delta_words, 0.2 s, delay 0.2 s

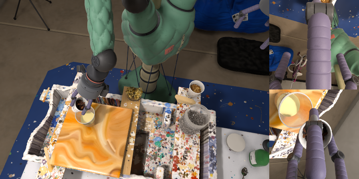R -202 673 269, -46 84 -29, -38 -48 -79, 48. L 374 434 416, 0 100 0, -82 0 -57, 102. Camera 1075, 1 89 45, 100 -1 0

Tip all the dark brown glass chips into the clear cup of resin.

R left 44 down 12 near 8 cw 5 tipleft 23 close 2 L right 0 tipaway 0
